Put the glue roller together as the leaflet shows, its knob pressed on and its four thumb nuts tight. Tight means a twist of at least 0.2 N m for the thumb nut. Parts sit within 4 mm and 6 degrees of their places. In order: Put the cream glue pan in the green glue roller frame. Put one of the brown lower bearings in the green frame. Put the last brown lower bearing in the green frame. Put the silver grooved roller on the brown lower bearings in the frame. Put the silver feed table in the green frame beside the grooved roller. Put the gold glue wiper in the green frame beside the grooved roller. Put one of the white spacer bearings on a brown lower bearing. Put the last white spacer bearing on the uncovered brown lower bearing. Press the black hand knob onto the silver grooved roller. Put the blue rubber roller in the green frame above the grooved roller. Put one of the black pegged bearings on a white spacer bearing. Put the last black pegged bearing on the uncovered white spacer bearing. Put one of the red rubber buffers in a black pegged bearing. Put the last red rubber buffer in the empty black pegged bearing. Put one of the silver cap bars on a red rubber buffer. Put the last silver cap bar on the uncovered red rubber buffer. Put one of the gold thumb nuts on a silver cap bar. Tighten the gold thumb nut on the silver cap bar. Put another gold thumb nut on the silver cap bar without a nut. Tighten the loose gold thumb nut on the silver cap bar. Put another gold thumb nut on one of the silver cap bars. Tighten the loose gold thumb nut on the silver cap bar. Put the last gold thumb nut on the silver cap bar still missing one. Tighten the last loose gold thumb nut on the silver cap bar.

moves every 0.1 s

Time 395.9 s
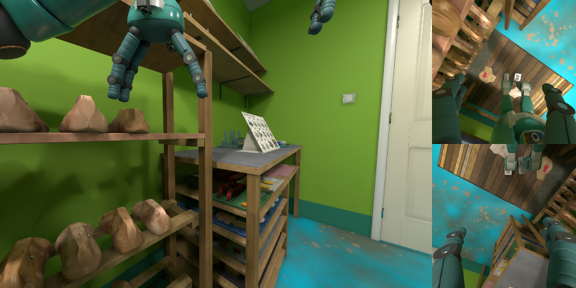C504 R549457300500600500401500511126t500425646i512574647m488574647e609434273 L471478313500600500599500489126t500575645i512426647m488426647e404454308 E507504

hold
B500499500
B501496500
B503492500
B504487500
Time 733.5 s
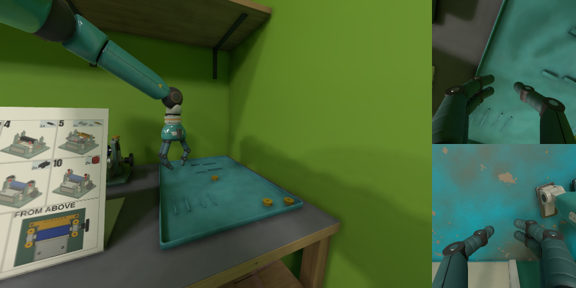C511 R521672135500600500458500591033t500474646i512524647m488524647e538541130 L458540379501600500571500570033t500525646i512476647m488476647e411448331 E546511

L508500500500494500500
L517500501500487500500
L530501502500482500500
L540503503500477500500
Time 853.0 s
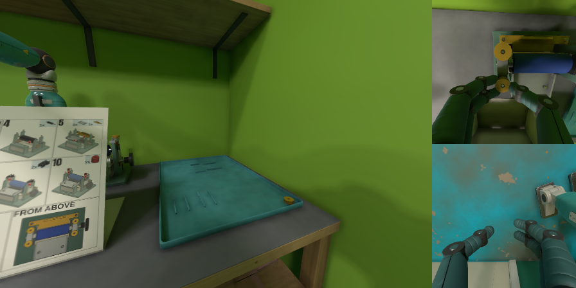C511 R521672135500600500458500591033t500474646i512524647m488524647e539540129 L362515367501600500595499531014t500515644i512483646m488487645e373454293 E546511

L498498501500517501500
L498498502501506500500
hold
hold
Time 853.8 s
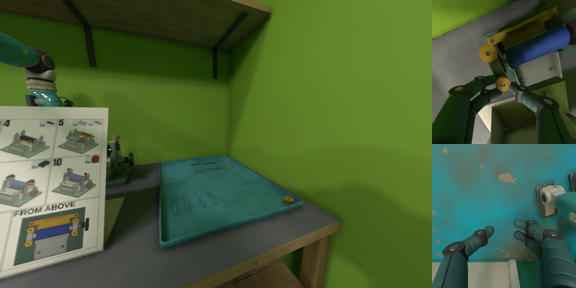C511 R521672135500600500458500591033t500474646i512524647m488524647e539540129 L362515366500600499600500496014t500516645i512481647m488489645e373454293 E546511

L499499504501519500500i500529486m500512494
Li500531485m500504498
Lt500476487i500529486m500504497
hold
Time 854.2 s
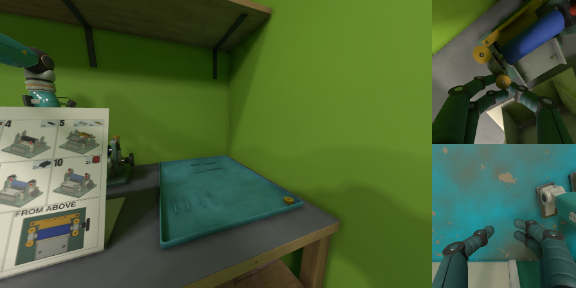C511 R521672135500600500458500591033t500474646i512524647m488524647e539541130 L361515366499600499597500476007t500514644i512479647m488501640e373455293 E546511

Lt500482492i500523491m500503499
Lt500494497i500508497m500499501
Lt500501500i500499500m500496502
Lt500502500i500498500m500495502
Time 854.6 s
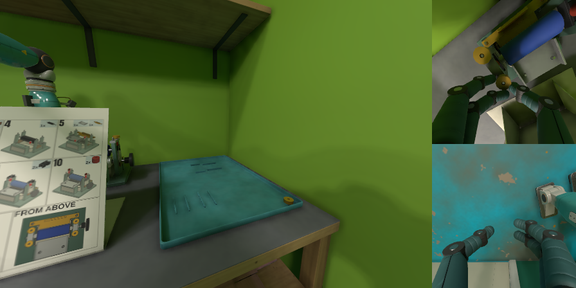C511 R521672135500600500458500591033t500474646i512524647m488524647e539541130 L361515366500600499597500476009t500516644i512478648m488502639e373455293 E546511

Lt500502500i500497500m500494502
Lt500503500i500495500m500493502
Lt500507500m500478506
Lt500508500i500499499m500470508
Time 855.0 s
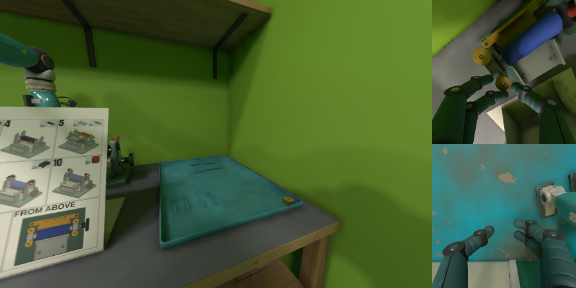C511 R521672135500600500458500591033t500474646i512524647m488524647e539541130 L362515366500600499597500475019t500522645i512474648m488499638e373455293 E546511

Lt500505501i500501499m500465509
Lm500462509
L498503505501498500500m500462508
L499502502500487500500m500491502
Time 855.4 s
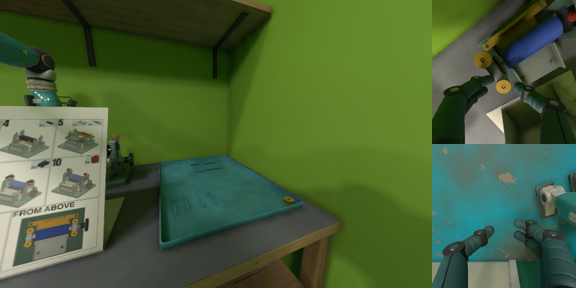C511 R521672134500600500458500591033t500474646i512524647m488524647e539541129 L362515367500600500598500478041t500526646i512476646m488461648e373455293 E546511

L501499500500473500500m500509499
L501499500500459500500m500515499e501498501
L500500501500449500500
L500500501500445500500e501498501
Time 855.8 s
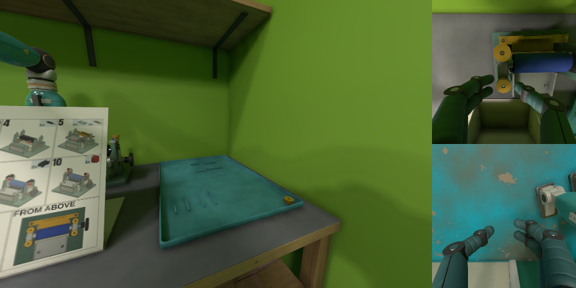C511 R521671135500600500458500591033t500474646i512524647m488524647e539540129 L362515367500600500591500542034t500526646i512475647m488474647e373454293 E546511

L500500501500445500500
L499500501500445500500
L499500500500445500500e500497500
L499500500501445500500
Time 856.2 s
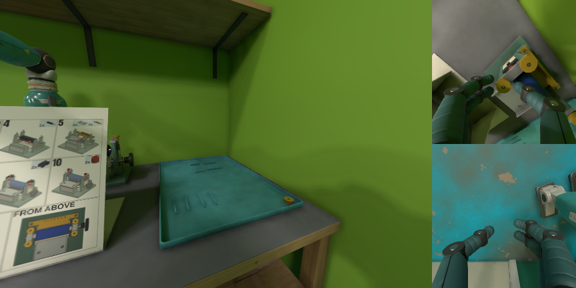C511 R522672135500600500458500591033t500474646i512524647m488524647e539541129 L361515367500600500530500595034t500526646i512475647m488475647e374453294 E546511

L499500500501446500500
L499500500500452500500e501499502
L499499501500461500500
L499500500500477499500
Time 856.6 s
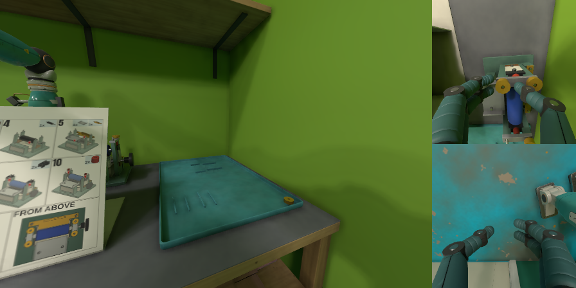C511 R521672134500600500458500591033t500474646i512524647m488524647e539541129 L361515368500600501466499594034t500526646i512475647m488475647e374451294 E546511

L500500500500492500500
L500500500
hold
Lt500495500i500504500m500505500
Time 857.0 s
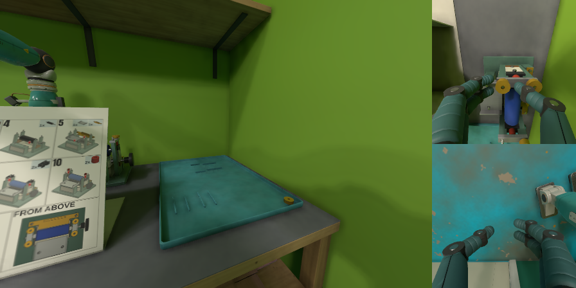C511 R521672135500600500458500591033t500474646i512524647m488524647e539541129 L361515368500600501464499593033t500526646i512475647m488475647e374451294 E546511

L501500501i500505500m500506500
L502501501t500494500i500505500m500506500
Lt500495500i500505500m500506500
Lt500495500i500505500m500506500
